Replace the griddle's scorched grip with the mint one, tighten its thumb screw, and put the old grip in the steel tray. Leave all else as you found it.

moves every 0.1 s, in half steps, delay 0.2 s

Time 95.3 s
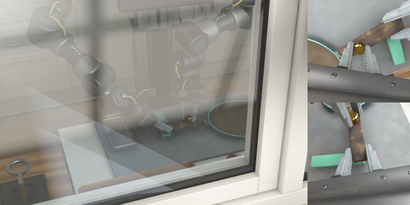C532 R505737596574564521528500404029e414655617 L522734601500600499410501543023e571653632

L500500500500462500500
hold
hold
hold
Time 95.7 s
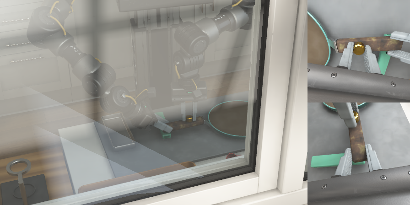C532 R505737596574564521528500404029e414655617 L522734601501600500400501499023e570653632

L500500500500500500500
L500498500
hold
L500496500e502486498
L500500500e500498500
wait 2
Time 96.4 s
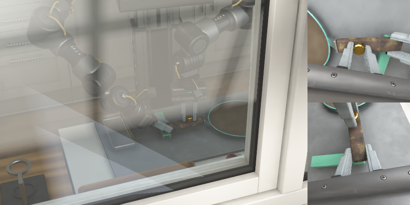C532 R505737596574564521528500404029e414655617 L522734601501600500400501499023e570652632

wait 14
L500500500500500500513
hold
hold
hold
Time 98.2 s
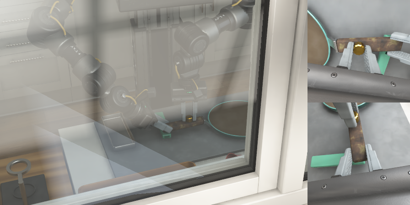C532 R505737596574564521528500404029e414655617 L522734601501600500400501499023e570652632

hold
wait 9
L500500500500510500500
L500500500500534500500
L500498500500554500500
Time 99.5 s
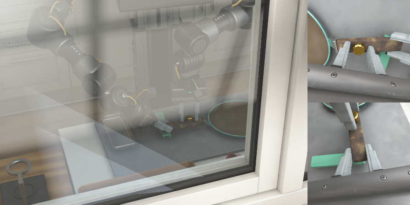C532 R505737596574564521528500404029e414655617 L522734601501600500400501499036e570652632

L500498502500564500500
L502500502500566498500
L500500500500566498500
L500500500500566500500
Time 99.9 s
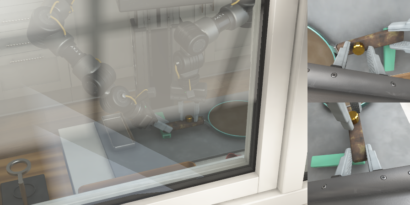C532 R505737596574564521528500404029e414655617 L522734601501600500405501530036e570651632

L500498500500566500500
L502500500500566500500
L500498500500566500500
L500500502500566498500
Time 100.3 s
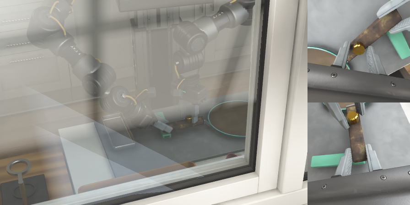C532 R505737596574564521528500404029e414655617 L522734601501600499428501570036e571649631

L500500500500566498500
L500500500500566500500
L500498500500566500500
L500500500500566500500
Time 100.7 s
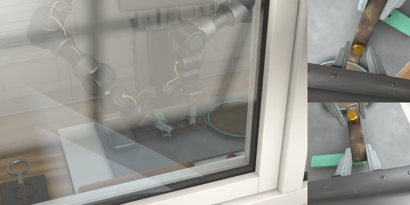C532 R505737596574564521528500404029e414655617 L522734601501600499467502594036e570646631

L500500500500566498500
L498498500500566500500
L500498500500566500500
L500500500500566500500
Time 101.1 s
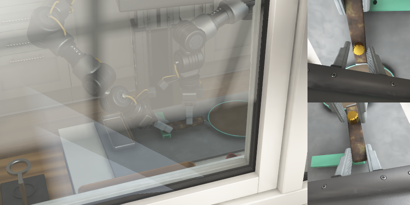C532 R505737596574564521528500404029e414655617 L522734601501600498513502599036e570644630

L500500502500566498500
L498500500500566500500
L500500502500566500500
L500500500500566500500
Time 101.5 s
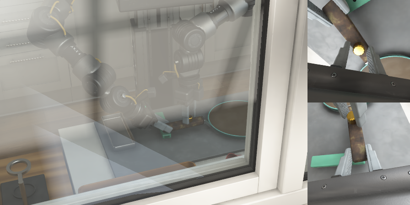C532 R505737596574564521528500404029e414655617 L522734601500600498556501583036e570641630

L500498500500566498500
L500498500500566498500
L502500500500566500500
L502500500500566500500
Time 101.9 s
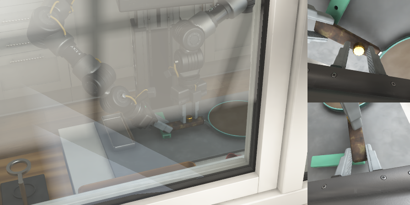C532 R505737596574564521528500404029e414655617 L522734601500600498588501548036e569638630

L502500500500556500500
L498498500500532500500
hold
hold
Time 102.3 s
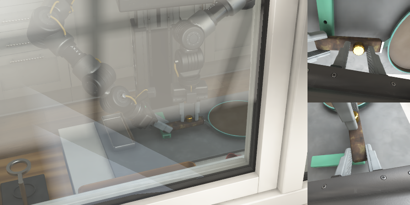C532 R505737596574564521528500404029e414655617 L522734601500600498600500506036e568635629

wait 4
L500500502500500500497
hold
L500500500
L500500500500500500497
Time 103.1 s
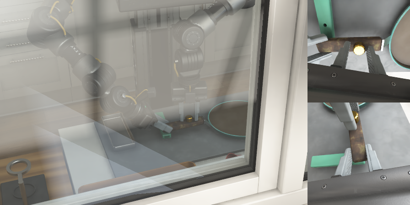C532 R505737596574564521528500404029e414655617 L522734601500600498600501501036e568634629

L500500500500500500497
L500500500500500500497
L500500500500500500497
L500500500500500500497
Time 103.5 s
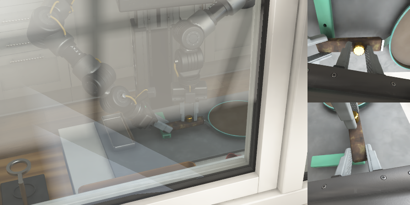C532 R505737596574564521528500404029e414655617 L522734601500600498600501501030e568634629

L500500500500500500497
L500500500500500500497
L500498500500500500497
hold
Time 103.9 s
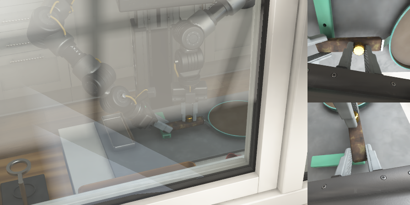C532 R505737596574564521528500404029e414655617 L522734601500600498600500501024e568634629

L500498500500500500497
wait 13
L500498500500488500500
L500498500500458500500
L500498500500428502500
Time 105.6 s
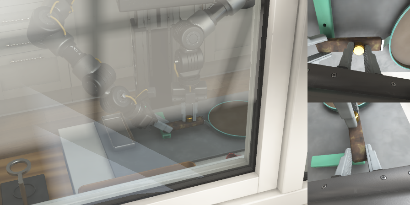C532 R505737596574564521528500404029e414655617 L522734601500600498600500502023e568634629

L500498502500416502500
L500498502500414502500
L500498502500416500500
L500498500498414500500
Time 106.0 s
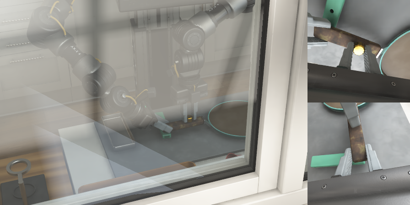C532 R505737596574564521528500404029e414654617 L522734601500600498588501548023e569638630

L500498500498414502500
L500498502500414502500
L500500502500416502500
L500500502500416500500
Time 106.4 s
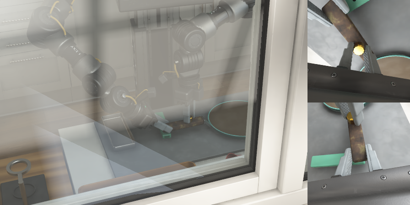C532 R505737596574564521528500404029e414654617 L522734601501600498545501589023e570643630

L500500502500416500500
L500500502500414502500
L500500500498414502500
L500500500498414502500
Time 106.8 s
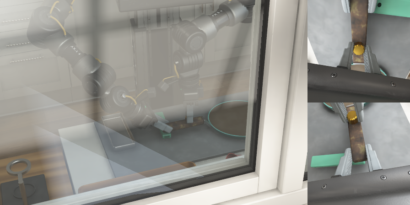C532 R505737596574564521528500404029e414655617 L522734601501600499488501599023e570647631

L500500500500416500500
L500500500500416500500
L500500500500414502500
L500500500498414502500
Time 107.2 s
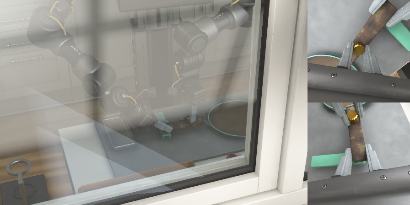C532 R505737596574564521528500404029e414655617 L522734601501600499434501575023e570651632

L500500500500414500500
L500500500500414500500
L500500500500428500500
L500500500498458500500
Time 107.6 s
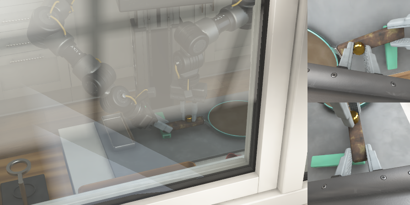C532 R505737596574564521528500404029e414655617 L522734601501600500403501524023e570653632

hold
hold
hold
L500500500500500500500
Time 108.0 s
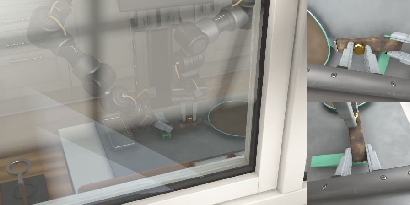C532 R505737596574564521528500404029e414655617 L522734601501600500400501498023e570653632

L500498500
hold
L500496502e502488498
hold
L500500500
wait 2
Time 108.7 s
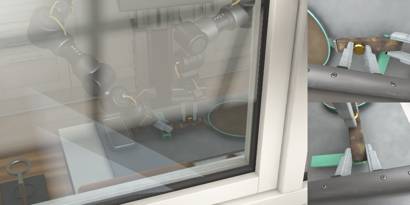C532 R505737596574564521528500404029e414654617 L522734601501600500400501498023e570651632

hold
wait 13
L500500500500500500513
hold
hold
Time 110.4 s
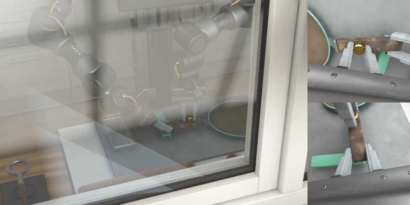C532 R505737596574564521528500404029e414654617 L522734601501600500400501498023e570651632

hold
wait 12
Le502490498
L500498500
hold
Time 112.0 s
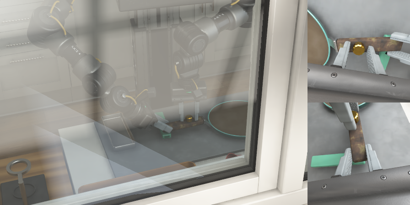C532 R505737596574564521528500404029e414654617 L522734601501600500400501498036e570651632

hold
L500500502
Le500492500
hold
hold
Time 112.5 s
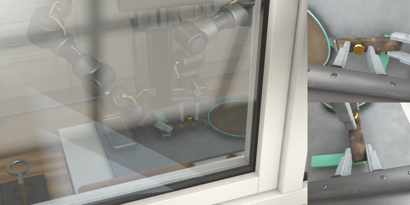C532 R505737596574564521528500404029e414654617 L522734601501600500400501498036e570650631

hold
L500500500500514500500
L500498500500538500500
L500498500500558500500
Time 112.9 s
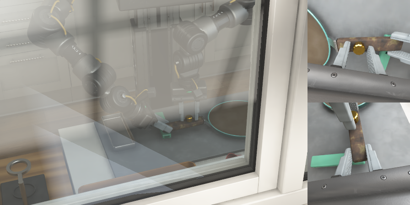C532 R505737596574564521528500404029e414654617 L522734601501600500400501498036e570649631

L500498500500566500500
L500500500500566498500
L500500498500566500500
L500500500500566500500
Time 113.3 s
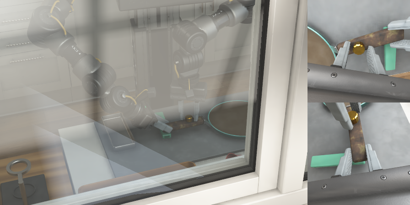C532 R505737596574564521528500404029e414654617 L522733601501600499405501532036e570647631

L500498500500566500500
L500500500500566498500
L500500500500566498500
L500500500500566500500
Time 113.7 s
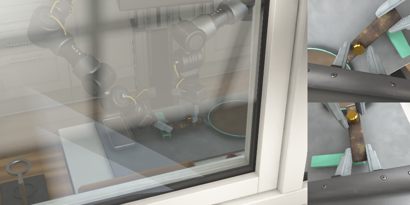C532 R505737596574564521528500404029e414654617 L522734601501600499430501572036e570645631

L500498500500566500500
L500500500500566500500
L500500500500566500500
L502500500500566500500
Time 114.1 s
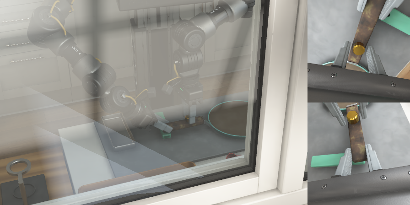C532 R505737596574564521528500404029e414654617 L522733601501600498469502595036e570642630

L502498500500566498500
L500500500500566498500
L498500500500564500500
L500500500500566500500
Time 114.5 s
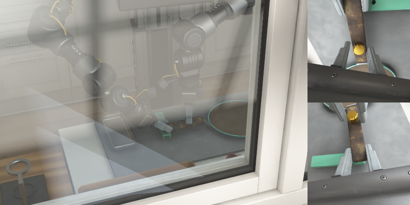C532 R505737596574564521528500404029e414654617 L522734601501600498516502599036e569639630

L500498500500566500500
L500500500500566500500
L500498500500564500500
L500500500500566498500
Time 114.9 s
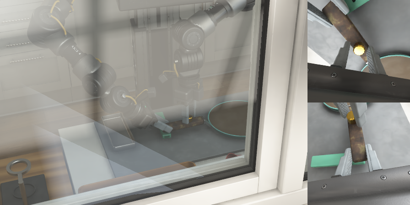C532 R505737596574564521528500404029e414654617 L522734601500600498559502581036e569636630

L500500502500566498500
L500500502500566500500
L502498500500566500500
L502500500500566500500
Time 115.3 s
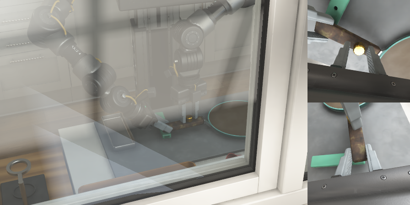C532 R505737596574564521528500404029e414654617 L522734601500600498588501547036e567633629

L500500500500552500500
L500500500500528500500
hold
hold
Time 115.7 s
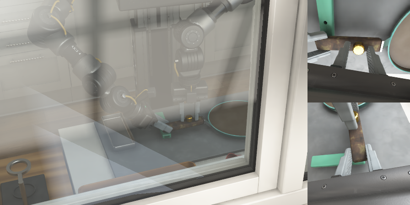C532 R505737596574564521528500404029e414654617 L522734601499600498600501505036e566630629

hold
L500500502
hold
hold
hold
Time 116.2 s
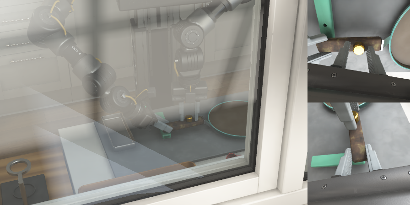C532 R505737596574564521528500404029e414654617 L522734601499600498600501501036e566630629

L500498500500500500497
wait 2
L500500500500500500497
hold
L500500500500500500497
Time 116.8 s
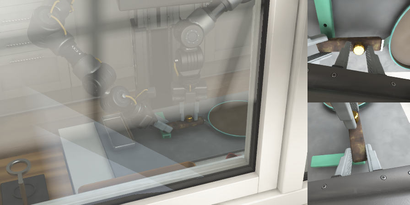C532 R505737596574564521528500404029e414654617 L522733601499600498600501501030e566630629

hold
L500500500500500500497
hold
L500500500500500500497
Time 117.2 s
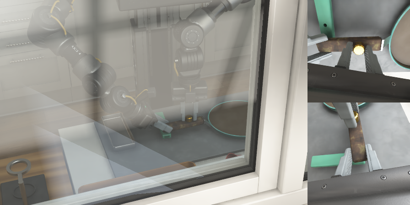C532 R505737596574564521528500404029e414654617 L522733601499600498600501501024e566630629

hold
L500500502500500500497
hold
hold
hold
L500500500
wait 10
L500500500500482500500
L500500500500450500500
L500500500500424500500
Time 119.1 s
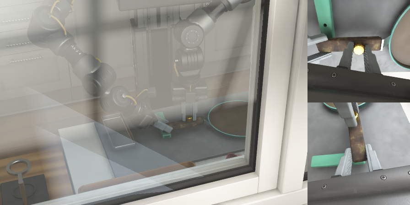C532 R505737596574564521528500404029e414654617 L522733601499600498600501502023e566630629

L500500500500416502500
L500500500500414502500
L500500500500414500500
L500500500500416500500
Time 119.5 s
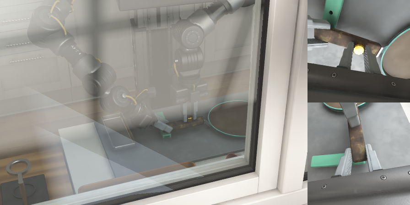C532 R505737596574564521528500404029e414654617 L522733601500600498590501544023e568633629

L500500500498416502500
L500500500498414502500
L500500500500414502500
L500500500500416502500
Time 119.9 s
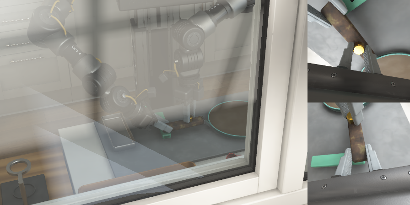C532 R505737596574564521528500404029e414654617 L522733601500600498550502587023e569639630

L500500500500416500500
L498500500500416500500
L498500500498414500500
L498500502498414502500
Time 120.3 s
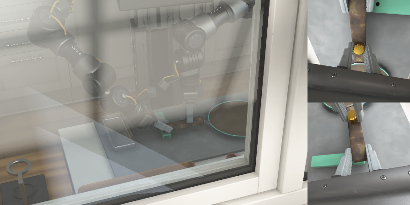C532 R505737596574564521528500404029e414654617 L522733601501600499492502600023e570643630

L500500502498416502500
L500500502500416502500
L500500502500414502500
L500500500500414502500
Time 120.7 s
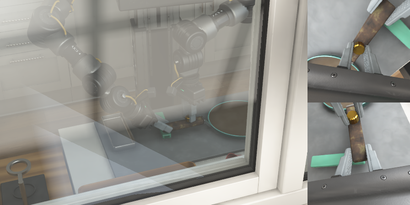C532 R505737596574564521528500404029e414654617 L522733601501600499437502578023e570648631

L500500500500414500500
L500500500500414500500
L500500500500432502500
L500500500500464502500
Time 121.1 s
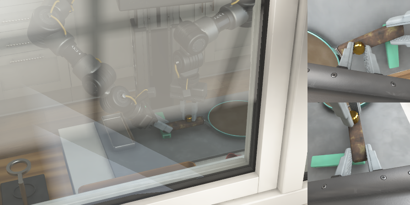C532 R505737596574564521528500404029e414654617 L522733601501600499404502529023e570651632

hold
hold
L500500500500500500500
hold
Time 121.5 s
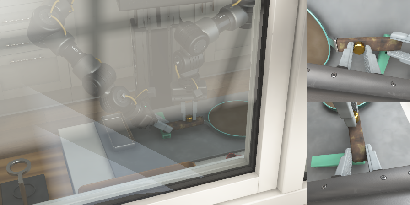C532 R505737596574564521528500404029e414654617 L522733601501600500400501498023e570652632

L500498500
Le502490498
L500496500
L500500500
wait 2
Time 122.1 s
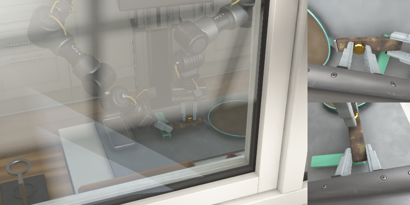C532 R505737596574564521528500404029e414654617 L522733601501600500400501498023e570651632

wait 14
L500500500500500500513
hold
hold
hold
hold
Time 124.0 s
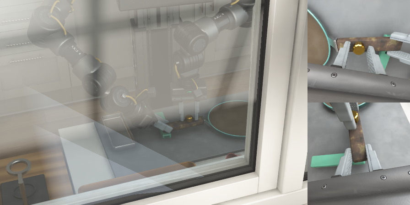C532 R505737596574564521528500404029e414654617 L522733601501600500400501498036e570651632

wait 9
L500500500500512500500
L500500500500536500500
L500498500500556500500
L500498500500564500500
L500500500500566500500
